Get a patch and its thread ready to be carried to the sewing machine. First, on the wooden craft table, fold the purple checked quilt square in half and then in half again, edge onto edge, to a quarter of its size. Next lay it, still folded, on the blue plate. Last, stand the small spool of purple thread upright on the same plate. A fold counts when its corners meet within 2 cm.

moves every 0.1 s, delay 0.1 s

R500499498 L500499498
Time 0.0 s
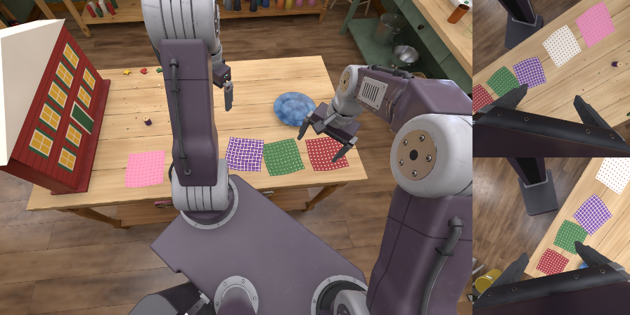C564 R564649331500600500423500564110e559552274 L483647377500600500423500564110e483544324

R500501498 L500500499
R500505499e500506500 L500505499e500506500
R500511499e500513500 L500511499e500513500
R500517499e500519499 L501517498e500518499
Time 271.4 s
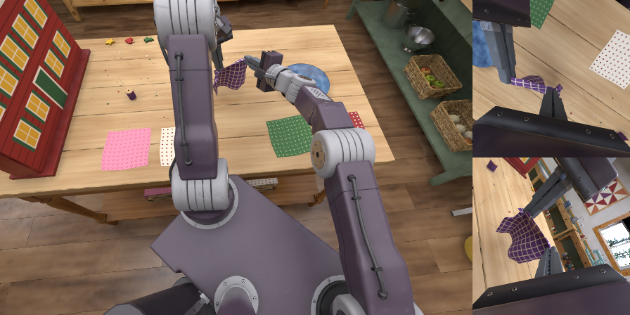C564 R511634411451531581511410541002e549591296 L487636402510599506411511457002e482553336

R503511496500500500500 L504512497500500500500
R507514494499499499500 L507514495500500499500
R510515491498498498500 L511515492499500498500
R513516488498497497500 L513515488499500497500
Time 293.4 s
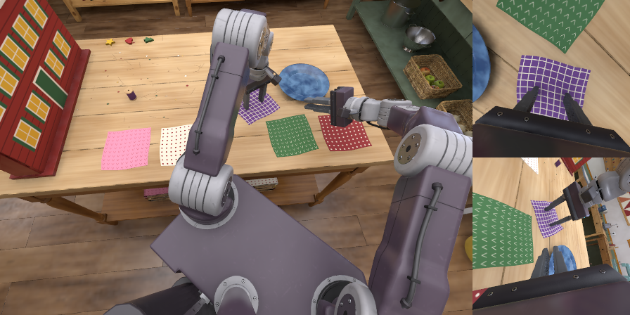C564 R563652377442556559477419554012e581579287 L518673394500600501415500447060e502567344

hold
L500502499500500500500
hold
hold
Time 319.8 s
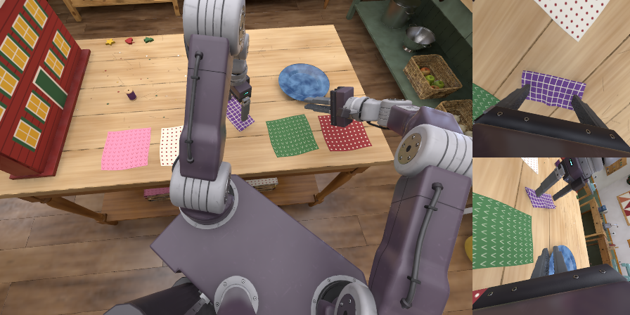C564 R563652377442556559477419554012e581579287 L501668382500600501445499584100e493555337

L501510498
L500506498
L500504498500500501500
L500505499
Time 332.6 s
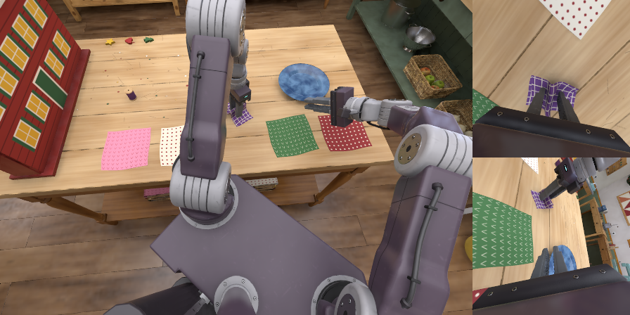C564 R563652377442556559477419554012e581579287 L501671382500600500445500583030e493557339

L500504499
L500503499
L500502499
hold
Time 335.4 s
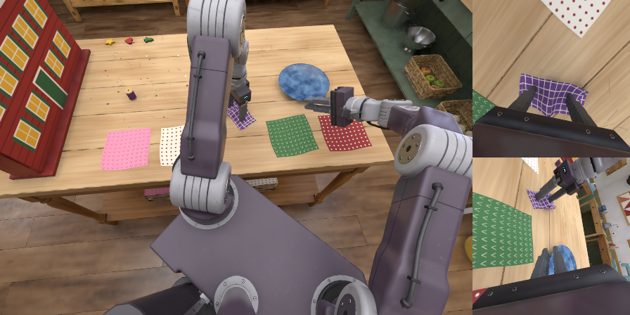C564 R563652377442556559477419554012e581579287 L501672383500600500445500584075e493558339

L499501499
hold
hold
hold
L499501499500499501500
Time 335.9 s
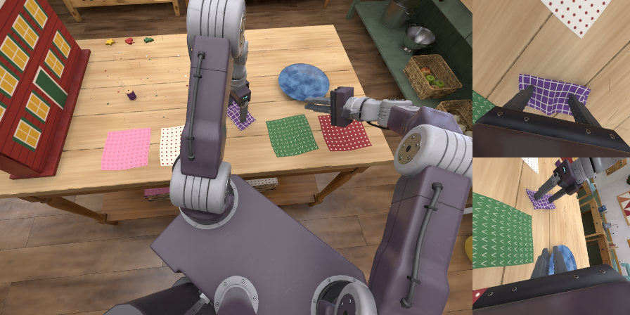C564 R563652377442556559477419554012e581579287 L501673383500600500445500584083e493558340

L499501499500499501506
L499501500
L498501501501500500511
L498501502
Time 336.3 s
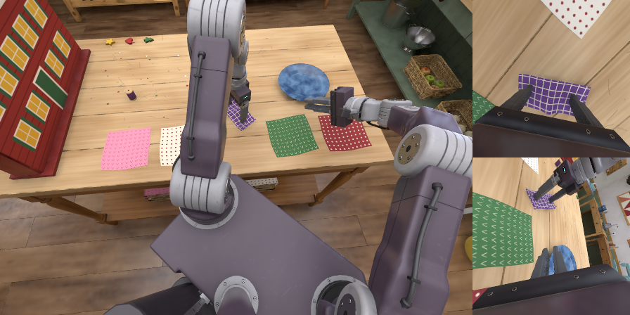C564 R563652377442556559477419554012e581579287 L500673383500600500444500583094e493558340

L498501502
L498501501
hold
hold
L499502499499500501496
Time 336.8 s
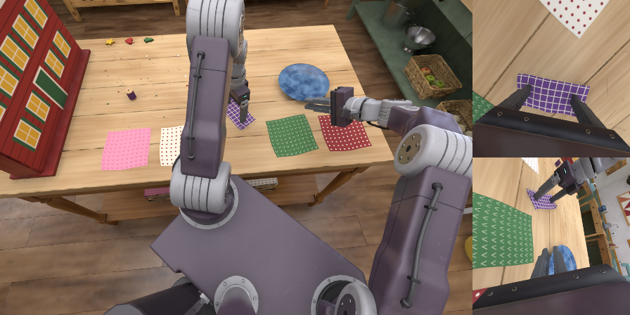C564 R563652377442556559477419554012e581579287 L500673384500600500444500583094e492558340

L500503499499500501492
L500504499499500500500
L499505498499500500490
hold
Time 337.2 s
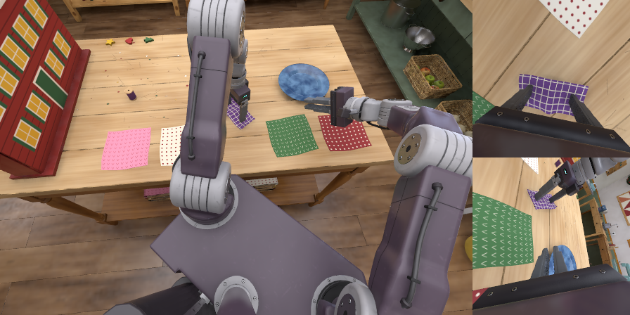C564 R563652377442556560477419554012e581579288 L500673384500600499444500583081e493559341

L499505497499500500490
hold
L500505498499500500497
hold
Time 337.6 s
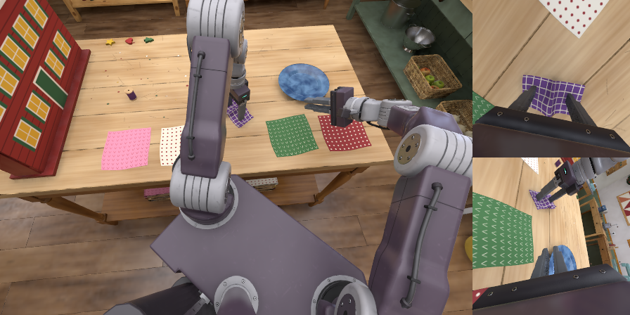C564 R563652377442556560477419554012e581579288 L500673384500600500444500583069e492559341

hold
L500502498
L500499498500500500500
L500495499
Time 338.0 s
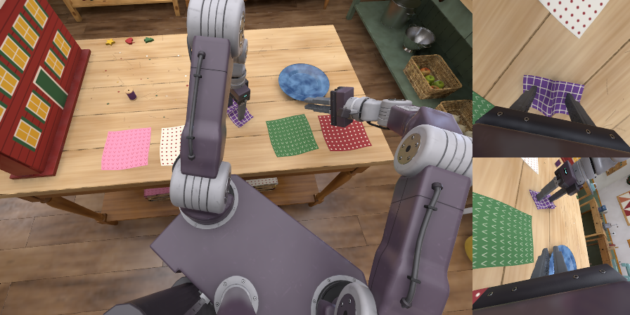C564 R563652377442556559477419554012e581579287 L500672384500600499444500583068e493559340

L501491499501498500490
L501490500501497500490
L501492499500498500478
L501495499
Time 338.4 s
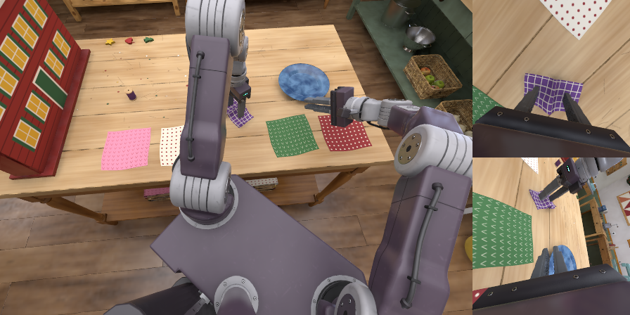C564 R563652377442556559477419554012e581579287 L500670384500600500442500582047e493557339

hold
hold
L500499499500500500492
hold
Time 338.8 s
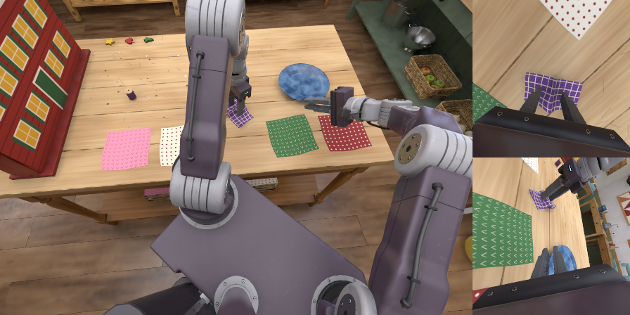C564 R563652377442556559477419554012e581579287 L500669384500600500442500581038e493557338

hold
hold
L500502499500500500494
L500506499
L500507499
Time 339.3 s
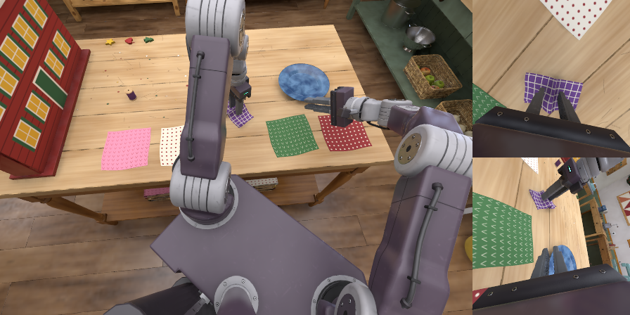C564 R563652377442556559477419554012e581579287 L500670384500600500442500581032e493557339

L500507499
L500507499499500500500
L500506499
hold
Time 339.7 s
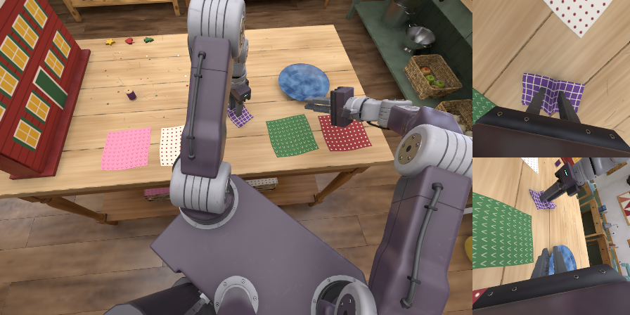C564 R563652377442556560477419554012e581579288 L500673385500600499442501581032e493559341

hold
hold
L499505498499500500492
L499505498499500500490
L499505498499500500490
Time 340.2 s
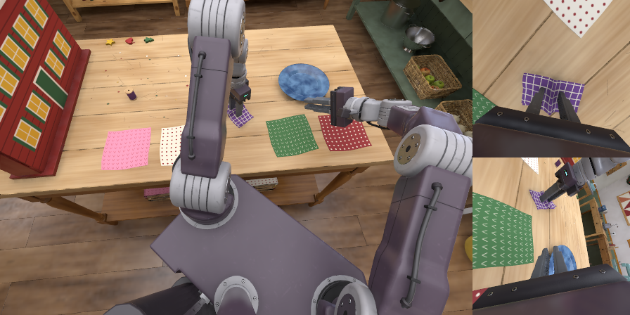C564 R563652377442556559477419554012e581579288 L500673385500600499442501581032e493559341

L500504498499499500496
L500503498
L500501498500500500494
L500500498
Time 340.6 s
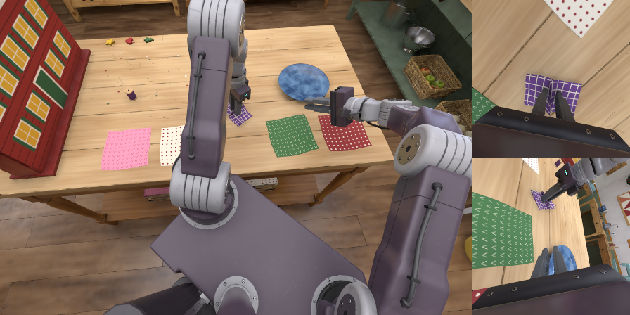C564 R563652377442556559477419554012e581579288 L500673385500600499441501581020e493559341

L500498498501500500500
hold
L500498499500500500495
hold
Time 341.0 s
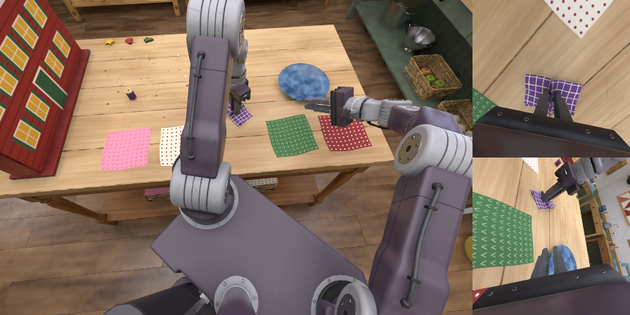C564 R563652377442556559477419554012e581579287 L500672384500600500441500581014e493558340

L500498499
hold
L500498498500500500497
hold
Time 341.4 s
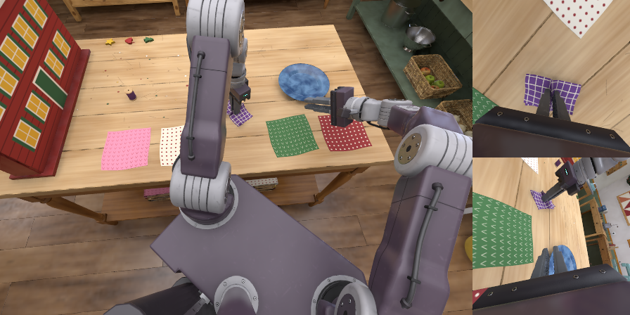C564 R563652377442556559477419554012e581579287 L500672384500600500441500581007e492558340

L500499499
hold
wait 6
L500497499
L500495499
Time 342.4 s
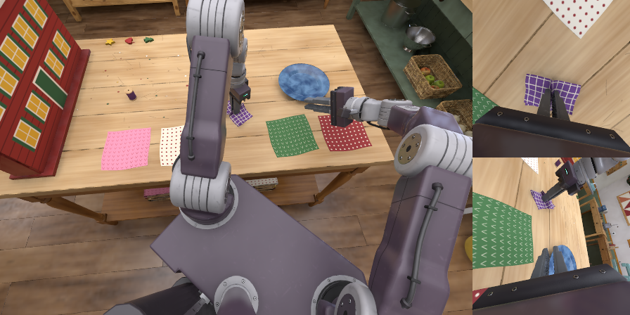C564 R563652377442556559477419554012e581579287 L500672384500600500441500581007e492558340

L500493499
L500491498
L500489498
L500487499
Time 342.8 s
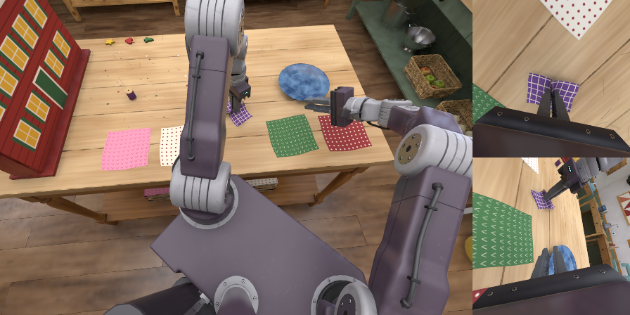C564 R563652377442556559477419554012e581579287 L500669384500600500441500581007e492557339

L500486499
L500487499
L501492499
hold
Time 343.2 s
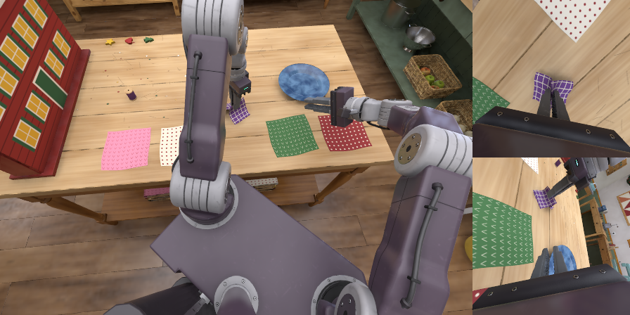C564 R563652377442556559477419554012e581579287 L500664384500600500441500581007e492554336

L500499499
hold
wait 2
L500494499
L500489499
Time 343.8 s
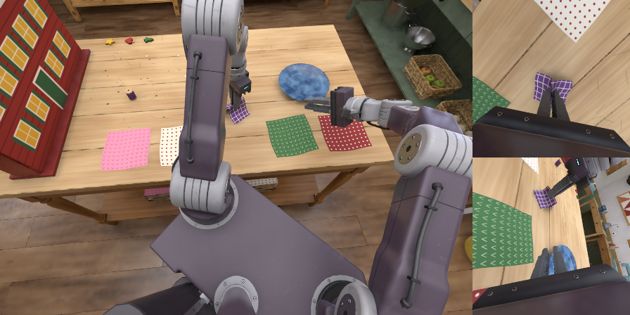C564 R563652377442556559477419554012e581579287 L500664384500600500441500581007e492554336

L500487498
L500487498
L500489499
L500490499
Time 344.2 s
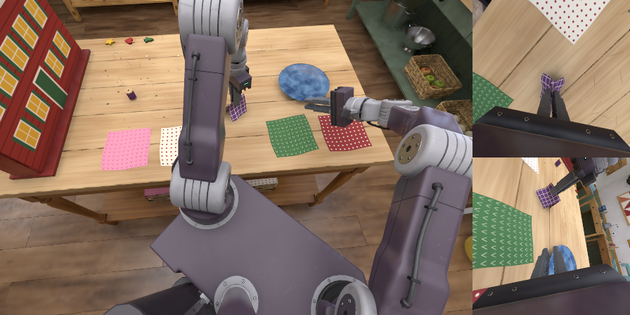C564 R563652377442556559477419554012e581579287 L500658384500600500441500581007e491552334

L500493499
hold
hold
hold
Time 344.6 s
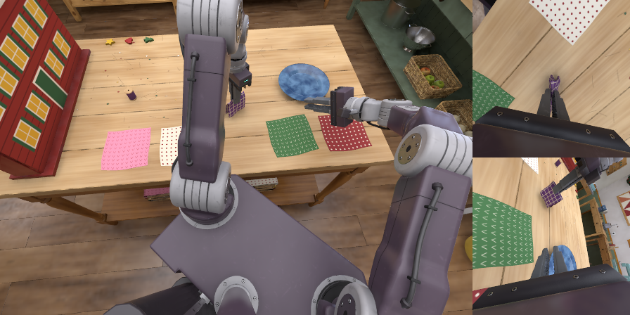C564 R563652377442556559477419554012e581579287 L500657384500600500441500581007e491551333

hold
hold
L500500499507500505500
L499500498513500510500
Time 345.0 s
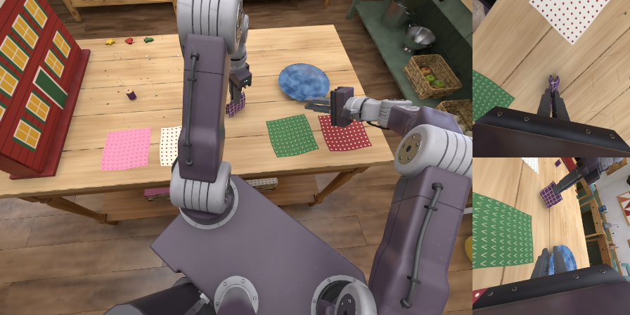C564 R563652377442556559477419554012e581579287 L500657384499600501441499581007e491551333

L500498497515500511500
L501498498515500511500
L501501498516500511500
L502503497516500511500
